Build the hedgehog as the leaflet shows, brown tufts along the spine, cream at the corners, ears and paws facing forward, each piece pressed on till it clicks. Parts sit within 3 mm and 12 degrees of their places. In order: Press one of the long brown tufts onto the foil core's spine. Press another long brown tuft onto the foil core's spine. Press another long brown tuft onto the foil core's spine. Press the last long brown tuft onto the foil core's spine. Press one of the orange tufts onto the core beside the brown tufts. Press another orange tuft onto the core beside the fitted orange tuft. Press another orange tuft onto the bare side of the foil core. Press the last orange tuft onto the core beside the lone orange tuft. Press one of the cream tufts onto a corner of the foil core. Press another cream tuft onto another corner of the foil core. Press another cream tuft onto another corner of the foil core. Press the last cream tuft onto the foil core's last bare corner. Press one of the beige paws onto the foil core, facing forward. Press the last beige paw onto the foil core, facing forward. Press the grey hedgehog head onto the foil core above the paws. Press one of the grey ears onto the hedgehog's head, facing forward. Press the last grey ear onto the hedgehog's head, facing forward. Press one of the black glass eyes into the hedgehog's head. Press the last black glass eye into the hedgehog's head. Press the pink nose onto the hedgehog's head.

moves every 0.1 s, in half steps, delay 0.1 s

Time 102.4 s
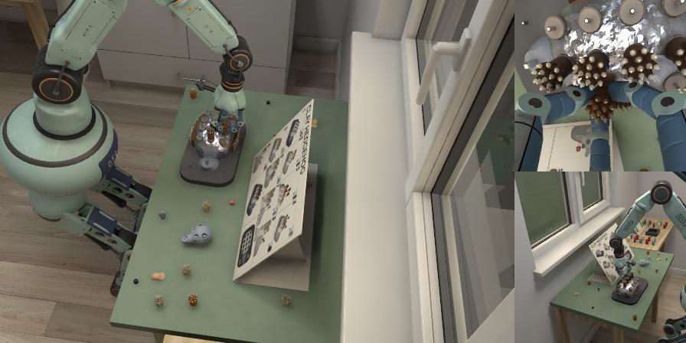C551 R483775514486599490576517563016t500485647i516508647m487507646e435648512

Rt500493499i505504500m494504500
Rt500493499i504503500m495503500
Rt500496499i501501500
Rt500499500
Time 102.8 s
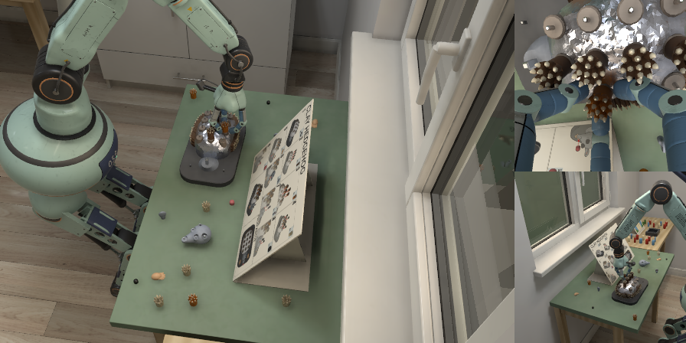C551 R483775514486599490576517563028t500478646i521512646m482511646e435648512

R500494500
R500484500t500500501m500500501
R498464500
R498446502
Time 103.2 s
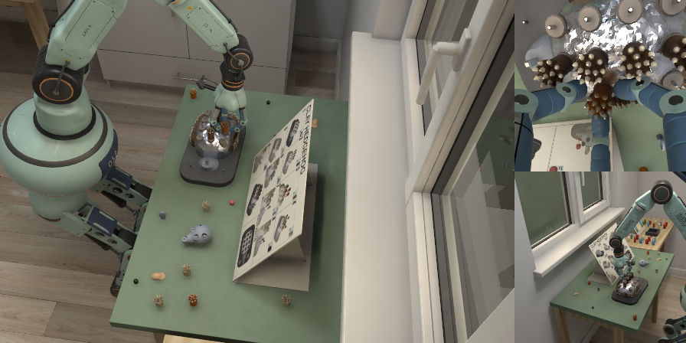C551 R483772514486599490576517563029t500478647i520511646m481512647e433646512

R516438515498494502500
R535438533496486502500m499500500
R556458553496480502500
R571486563494474505500t500499500
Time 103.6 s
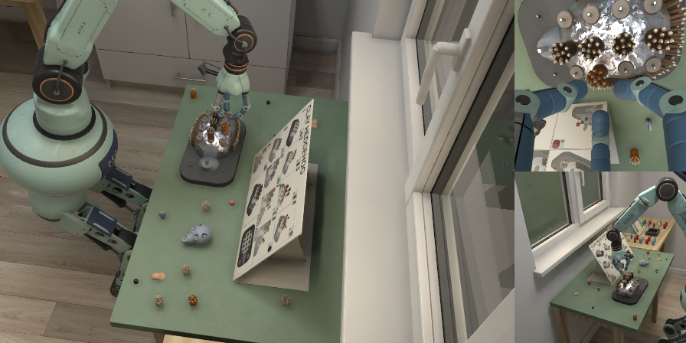C551 R488759519486598488571518568029t500478647i520511646m481511647e431645514

R581504562494472505500
R585514550494472503500t500498500i501501500m499501500
R590522531494472503500
R594530511494472503500i502501500m499501500
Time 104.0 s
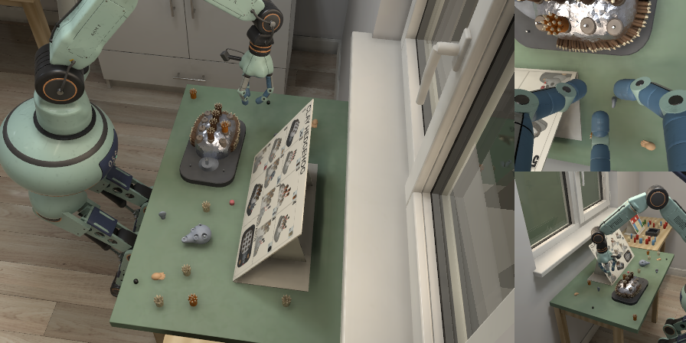C551 R506760531486597480555524580031t500476647i520512646m480512647e445657522

R594536491496478502500t500499500
R592538477496484500500t500499500m499500500
R590538471498490498500
R587538469t500499500i501500500m498501500
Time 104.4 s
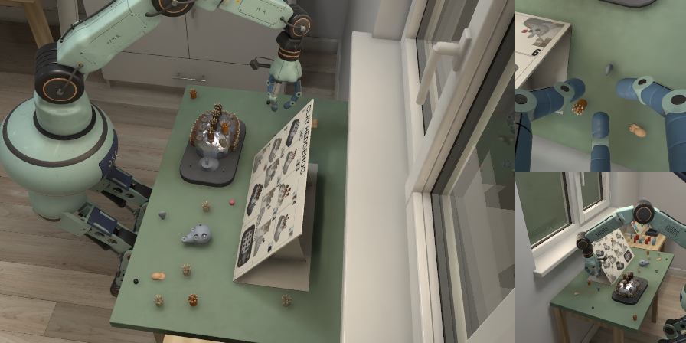C551 R527767529487596475542528586033t500475647i522513646m479512647e459676524

R577546462
R566558453
R541558452
R516552458
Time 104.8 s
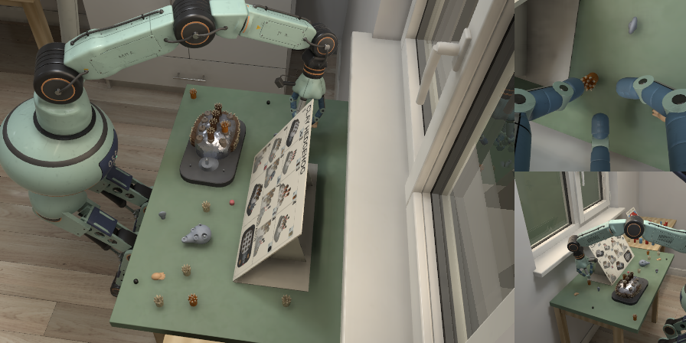C551 R542778520487596475541528587036t500474647i522513646m477513647e468696521

R501536470
R500522480
R501508488
R500502496
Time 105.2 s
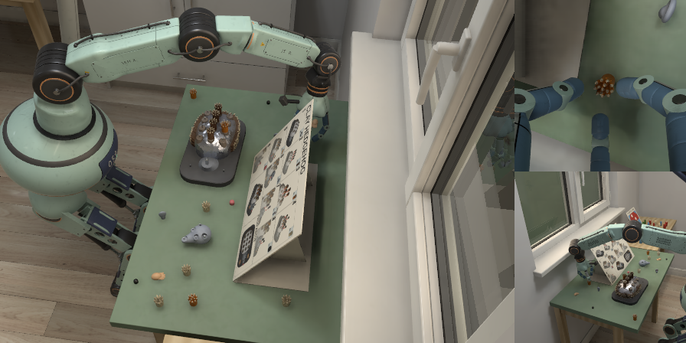C551 R543785514488596475541528587036t500474647i522513647m477513647e469698519

R500500500
hold
R500502500
R500520500
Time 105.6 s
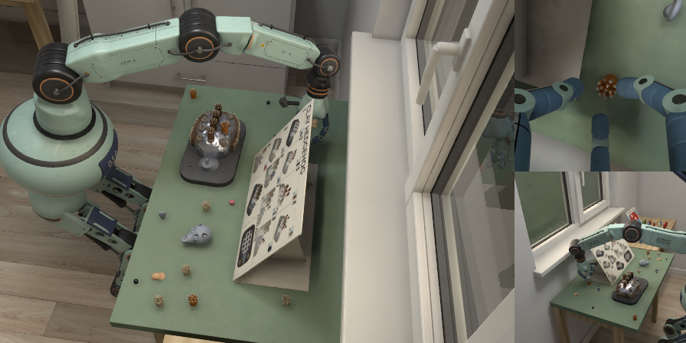C551 R543785514488596475541528587036t500474647i522513647m477513647e469698519

R502542500
R504554500
R504552500
R502534500
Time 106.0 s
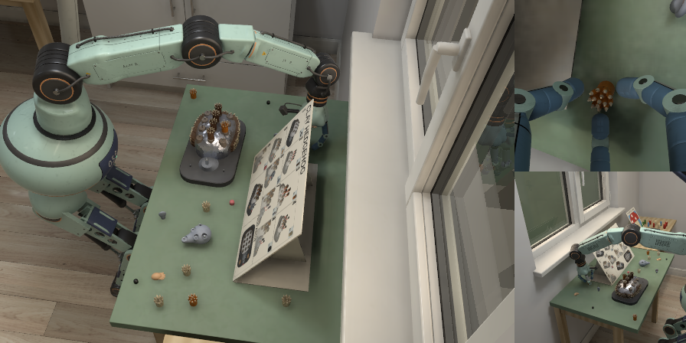C551 R544795514488596475541528587036t500474647i522513647m477513647e470705519

hold
R500504500i500501500
hold
Rt500506499i496499500m504498500
hold
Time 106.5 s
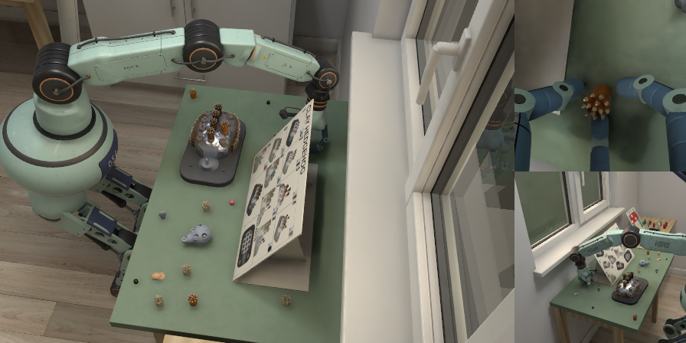C551 R544796514488596475541527587033t500476647i522512646m478512646e470706519

Rt500505500i496498500m504498500
Rt500504500i496498500m504498500
Rt500504500m504498500
Rt500505500i497498500m504498500
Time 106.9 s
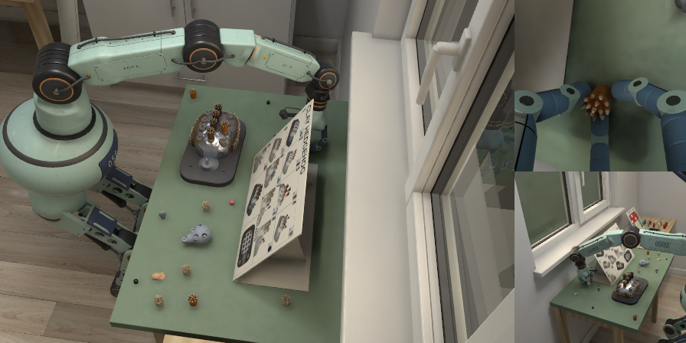C551 R544797514488596475541527587021t500482646i517509646m484509646e471706519

Rt500504500i497499500m504498500
Rt500499500i501501500m504498500
Rm501500501
Rt500507497i493496497m507497497
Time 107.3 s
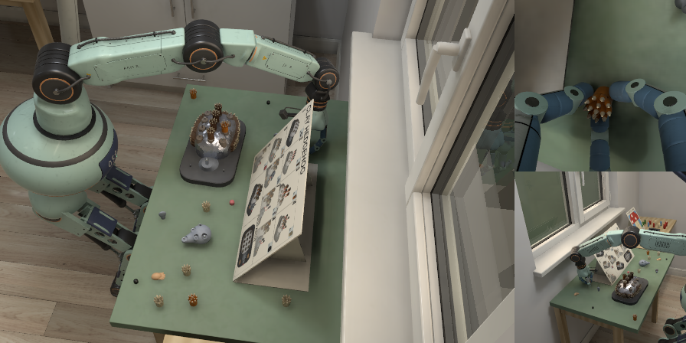C551 R544797514488596475541528587018t500483647i517509646m487507647e471706519

Rt500515493i483491491m515492490
Rt500518492i479488488m520489487
Rt500515493m518490488
R500498500
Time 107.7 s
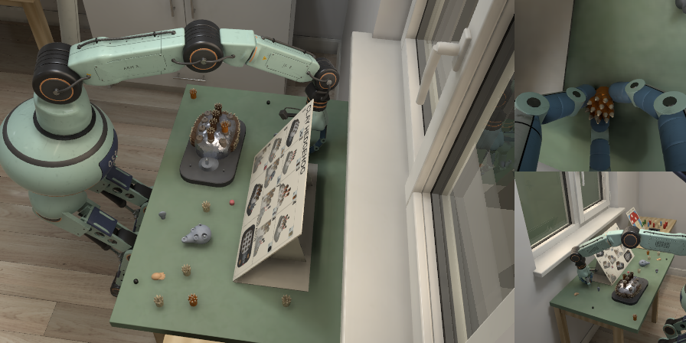C551 R544797514488596475541528587013t500487646i515509645m488506645e471706519

R500490502
R503476506t500514492
R503460508
R501446514
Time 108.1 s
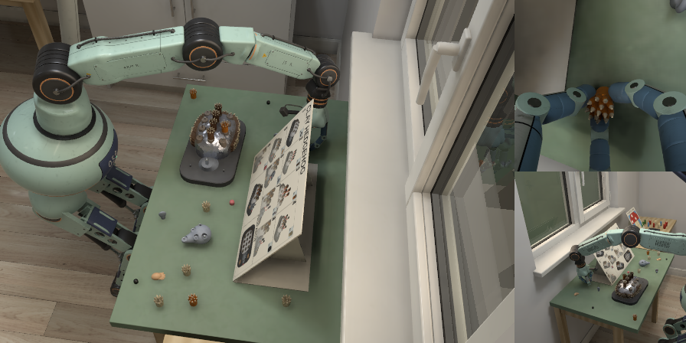C551 R544792515488596475541528587013t500487646i515509645m488506645e470704520

R497430526
R486422538
R474426543
R460438542500504500500
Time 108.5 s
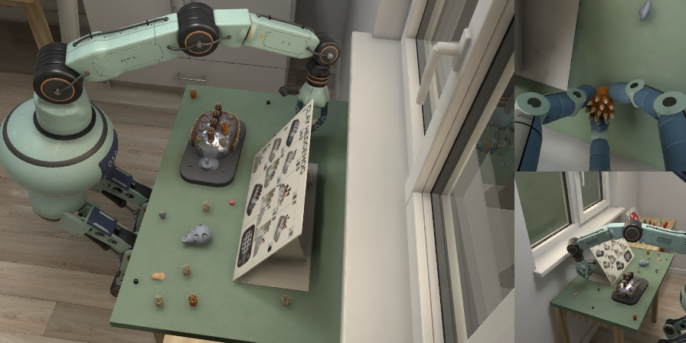C551 R541776523489596475541527587013t500487645i515509645m488506645e466692523

R441450534502510500500t500516492i478488487m520490487
R424458528502514500500t500516491i477487485m521490486
R416464520502520500500
R415470517504524500500m522490486
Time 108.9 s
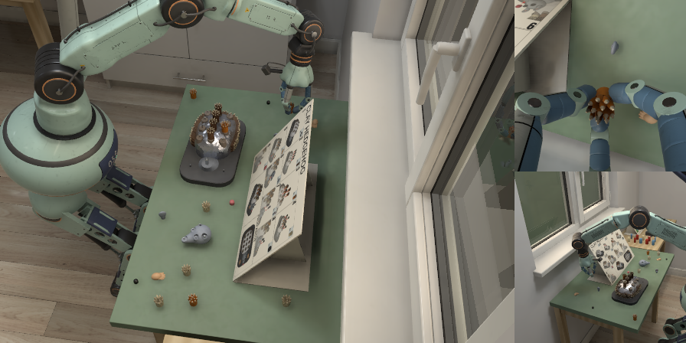C551 R526766529488597477550526582013t500488645i515509645m488506645e456672524

R415472513504526500500
R416474506504526500500
R416478500506528499500
R415482490504528498500
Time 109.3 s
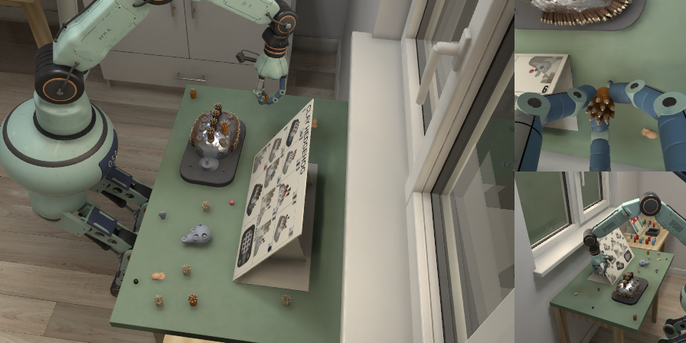C551 R507761531486598483566522572013t500488645i515509645m488506645e444656521

R415488478504526498500
R420500468504522500500
R428518463502516502500
R443536470502510500500
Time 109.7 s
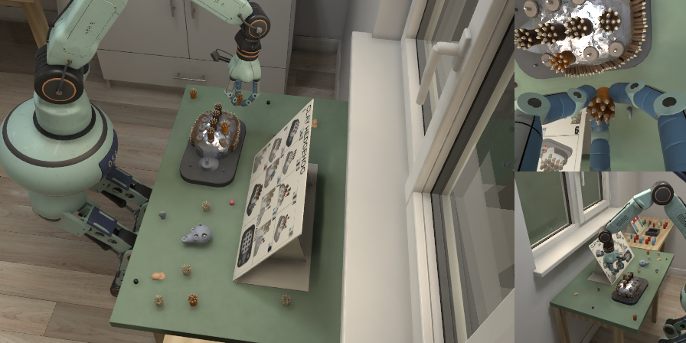C551 R489761525485598488578519560013t500488645i515509645m488506645e433646516

R468548485
R487546495500502502500
R498534500
R500520500m522491486
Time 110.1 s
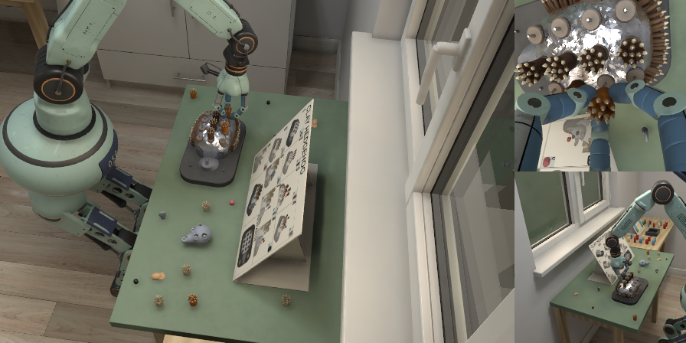C551 R485770523484598489579519558013t500488645i515509645m488506645e435647516

R500508500
hold
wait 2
R500500498
R498500496
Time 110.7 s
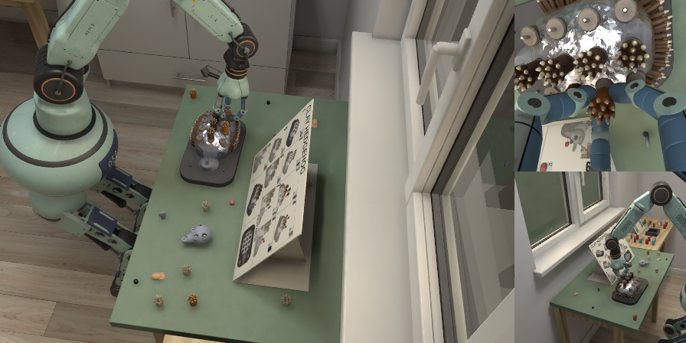C551 R485771523484598489579519558013t500488645i515509645m488507645e435648516

R498502496
R498502498i476487484m522491486
R500504500
R500504500
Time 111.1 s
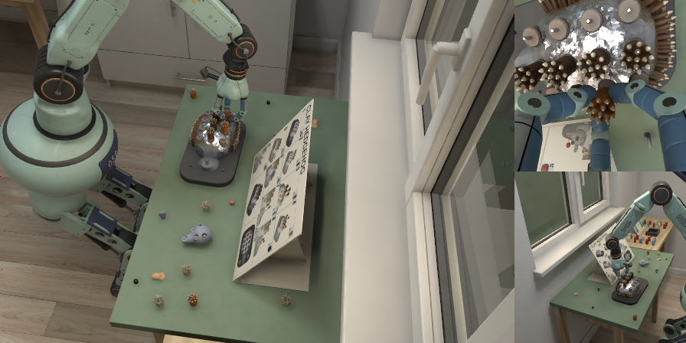C551 R484772522484598489579519558013t500488645i515509645m488507645e435648515

R500506500
R498506498
R500506500
R500508500
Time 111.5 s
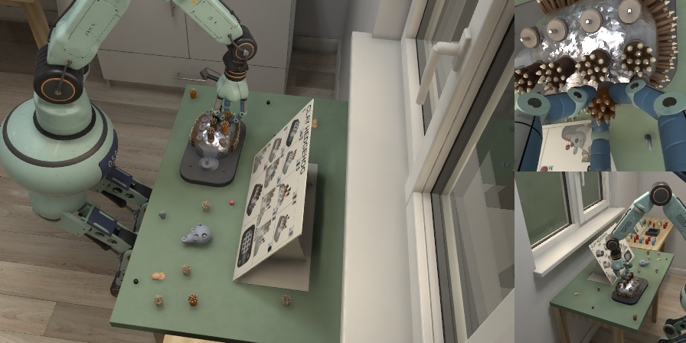C551 R484773522484598489579519558012t500488645i515509645m489507645e436648516

R500508498
R502508498
R502506500
R502506500m521492487
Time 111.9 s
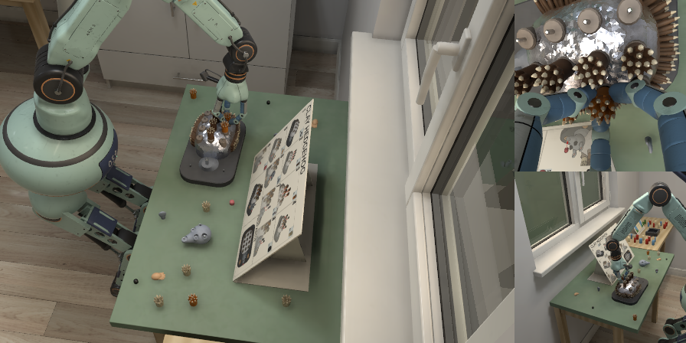C551 R484774522484598489579519558012t500488645i515509645m489507645e437649516

R500506498
R500508498
R502508500
R500500500
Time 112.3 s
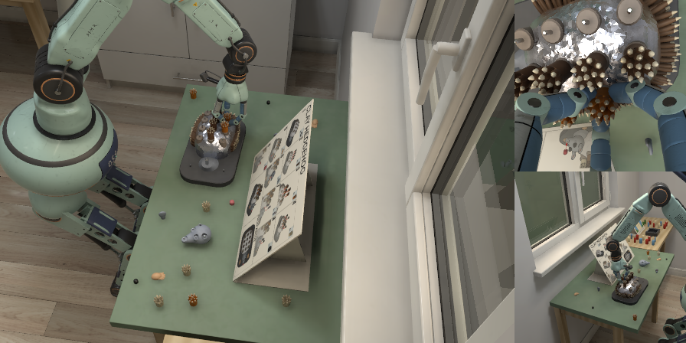C551 R484775522484598489579519558012t500488645i515509645m489507645e437649516

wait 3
Ri475488484
hold
R502502498
R502500498
R500500500
hold
hold
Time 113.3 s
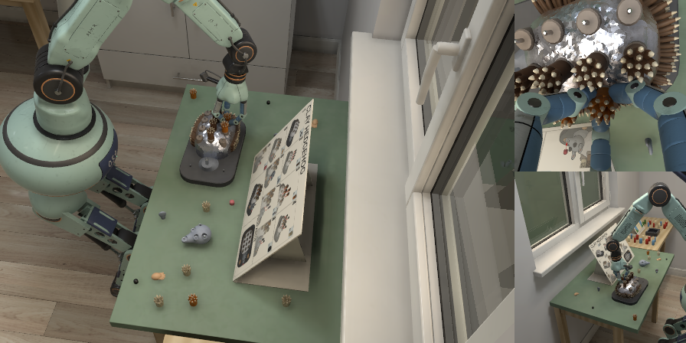C551 R484775522484598489579519558013t500488645i515509645m489507645e437649516

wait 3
R502500498t500513493i478490487m518493490
Rt500506497i490496495m508497496
Rt500499500i501500500m499500500
Rt500497500i502501500m498501500
Rt500496500i503502500m496502500
Rm497502500
Rt500498500
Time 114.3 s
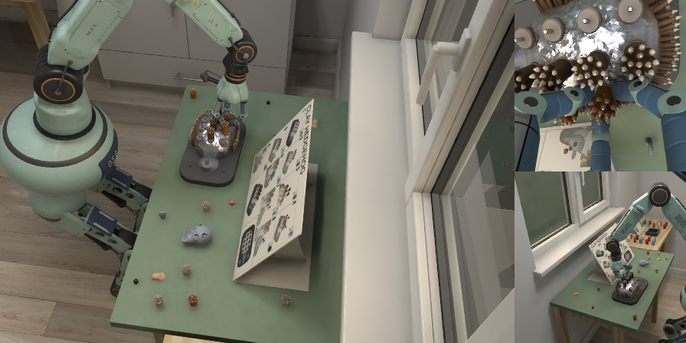C551 R484775522484598489579519558020t500484645i518511646m486509645e437649516

hold
Rt500498500i497499500
R500494500
R500486500
R500468500i498498499
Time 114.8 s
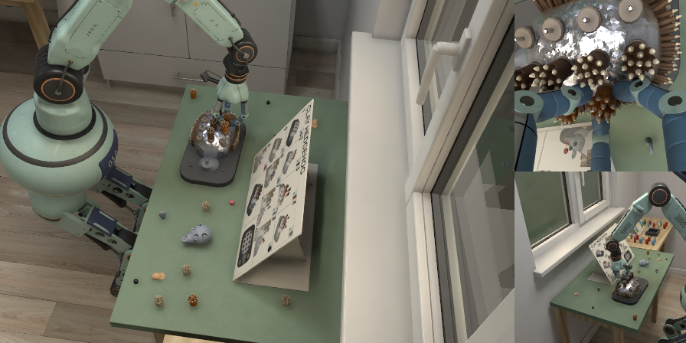C551 R484774522484598489579520558022t500482645i518511646m484510646e436649516

R498450502
R490440517500496500500t500501500
R478440538498490500500t500499500m499501500
R466458560498484500500t500497501i501500501m498501501
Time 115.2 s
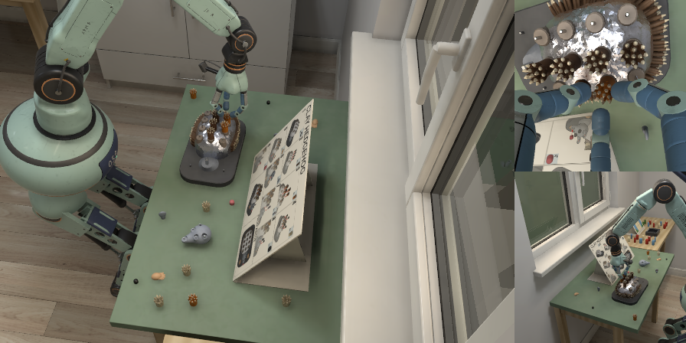C551 R483763525485598488578519560021t500482645i516510645m484510646e428643516

R457482575500478502500t500496501i503502501m496501501
R450498579498474502500t500496501m497501501
R446504582498470502500t500497501i503502501m497501501
R448504584500468502500m498501500
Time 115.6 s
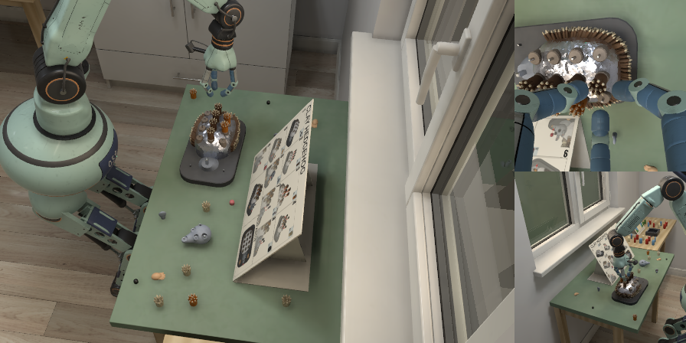C551 R473759541487598484566521573028t500478646i519511646m481511646e423641521

R454504581500470502500t500498500i502501500m498501500
R454506581498468502500
R456508581498468502500t500498500i502501500m498501500
R456520579500468502500
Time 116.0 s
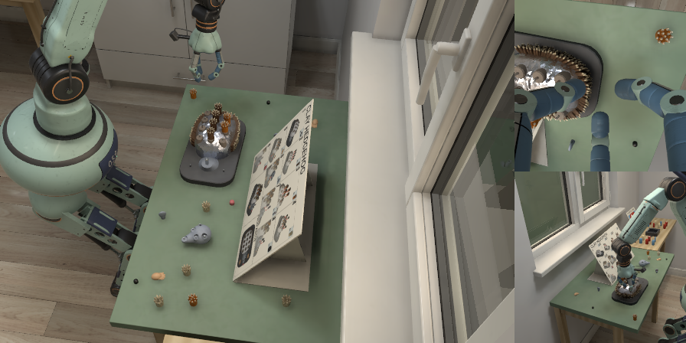C551 R463760559491597479546523586032t500476646i521512646m479512647e421641529

R457536573500468502500
R469560551500470502500t500499500i501500500
R483580528500472502500
R491578509500474502500
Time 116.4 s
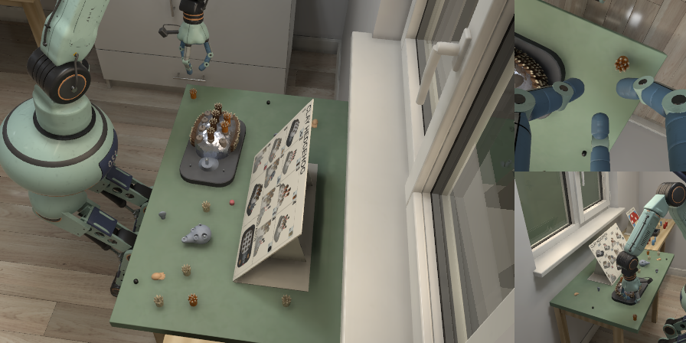C551 R455771572495597477524524594035t500474647i522513647m478513647e425647541

R494566503500478500500
R498546502500484500500
R500526502502492500500
R500512500
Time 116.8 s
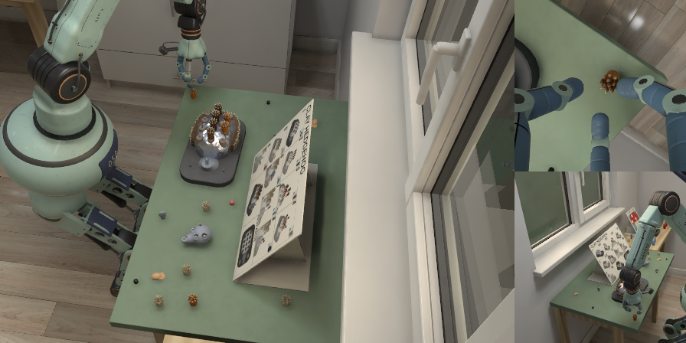C551 R454783573497597475510525596035t500474647i522513647m478513647e429652546

hold
hold
R500522500
R500546502
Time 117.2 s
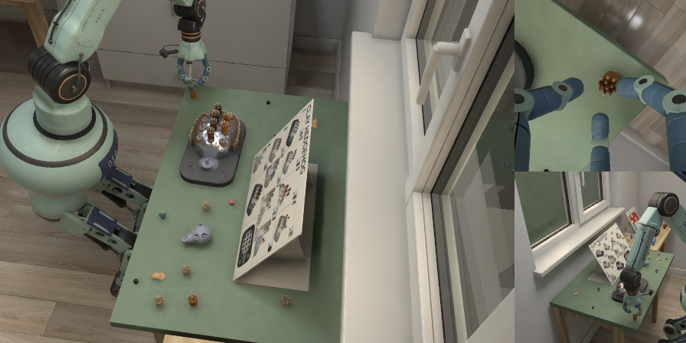C551 R454785573498597476509524597035t500474647i522513647m478513647e430653547

R500554500
R498548500
R498528500
hold
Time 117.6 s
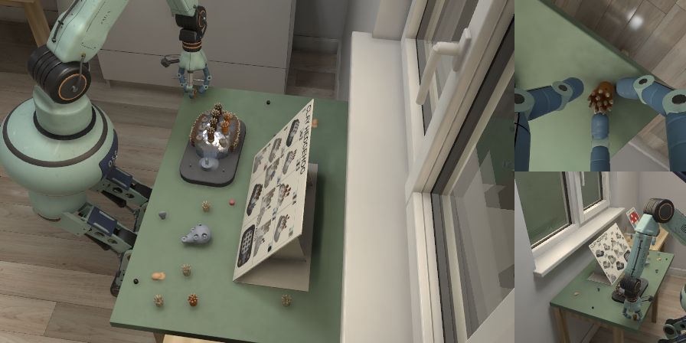C551 R454796573498597476509524597035t500474647i522513647m478513647e434659552

hold
Rt500505500i496498500m504498500
hold
Rt500505500i496497500m504497500
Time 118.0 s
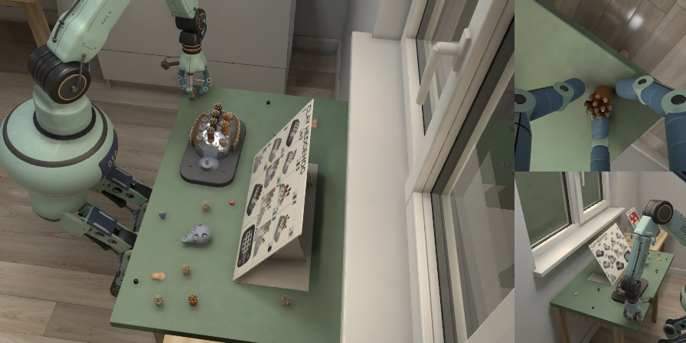C551 R454796573498597476509524597029t500478647i520512647m480511647e434659552

Rt500505500i496497500m504497500
Rt500505500i496497500m504497500
Rt500505500i495498500m505498500
Rt500505500i495498500m505498500
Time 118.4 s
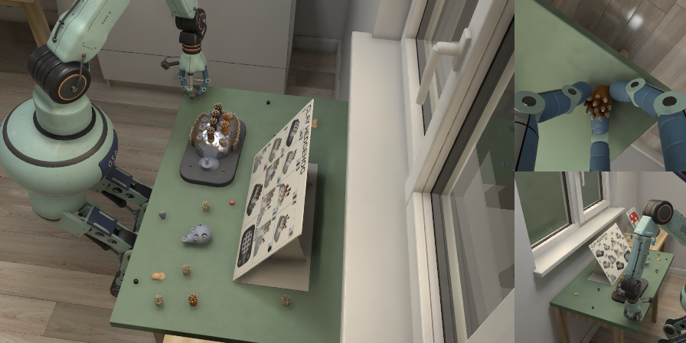C551 R454796573498597476509524597018t500484647i515509647m485508647e434659552

Rt500503500i499500500m505497500
Rt500506497i491495495m509495495
Rt500513492i482490488m517490488
Rt500516491i478488486m520488486
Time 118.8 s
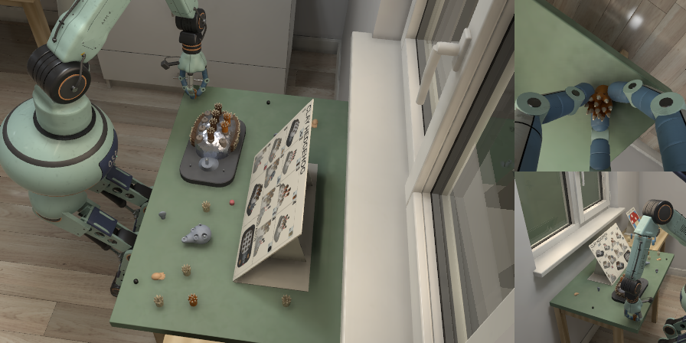C551 R454796573498597476509524597014t500486646i514508646m487507646e434659552

hold
Rm521489487
Rt500515492i479488487
Ri479488486m522489486
Rt500516491i478488485
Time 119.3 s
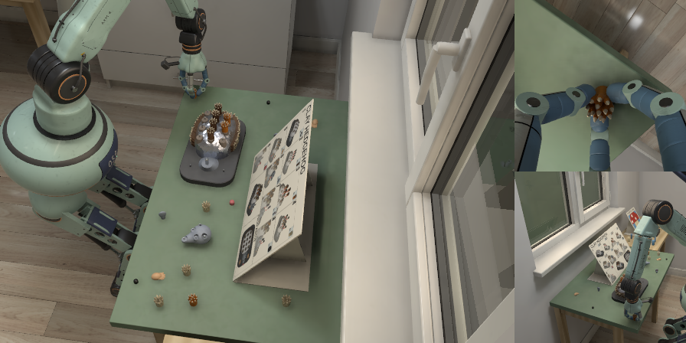C551 R454796573498597476509524597013t500486646i514507646m487507646e434659552

R500494500m522488485
R500484500i477487485m523488485
R500466500t500516491m523488484
R500446500498498500500
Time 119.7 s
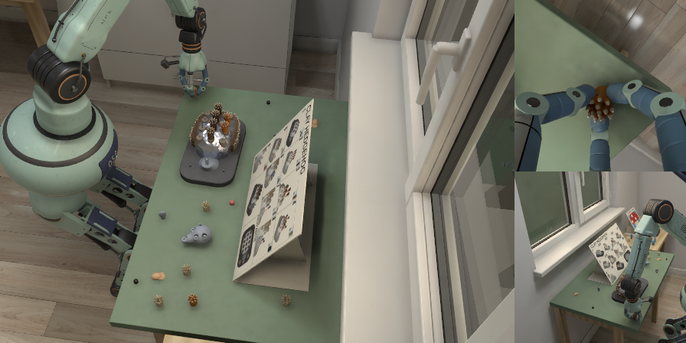C551 R454793573498597476509524597013t500487645i514507646m487507646e432657550

R502428498500492500500
R503416494500488500500
R508416475500482502500
R511424453502476502500
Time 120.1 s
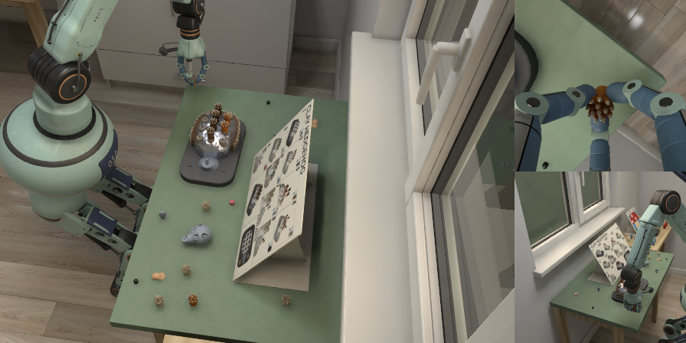C551 R454777572500597476503524597013t500487645i514507646m487507646e424646540

R515440432502474502500
R518456422502474500500
R520464418502474500500
R520464414500472502500
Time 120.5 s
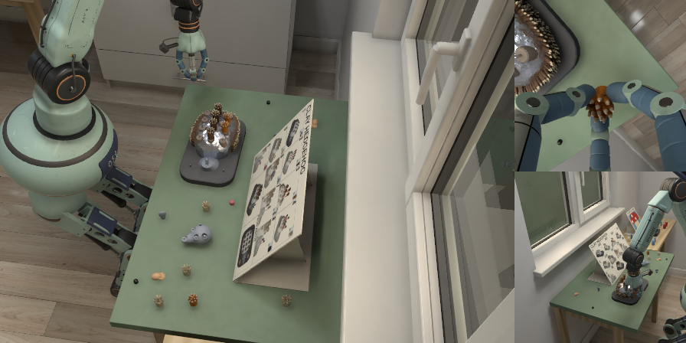C551 R458764557504598480483521596013t500487645i514507646m487507646e416638525

R519470410500472502500
R519482412502474500500
R519490410502474500500
R517498410500476500500
